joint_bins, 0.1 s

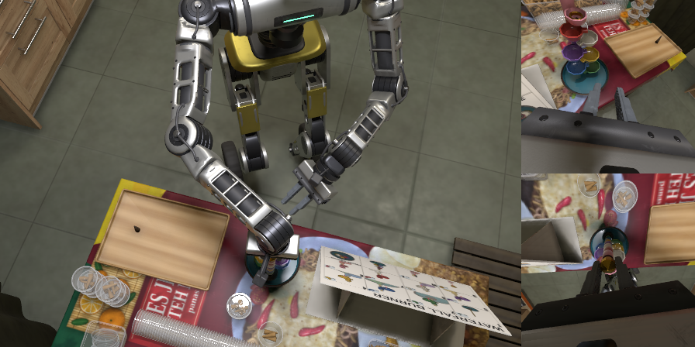R joints 78 21 -64 54 -112 100 50, 588 -193 950, 0 0 -100, -36 -93 0, 25. L joints 31 8 -46 94 -133 62 -23, 457 -104 867, 26 -73 -63, -94 -33 -2, 26. Torso joints 413. Camera 821 -287 2070, -36 10 -93, 26 97 0

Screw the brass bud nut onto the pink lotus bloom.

127 127 131 128 125 129 168 0 131 116 125 107 125 124 123 49 128
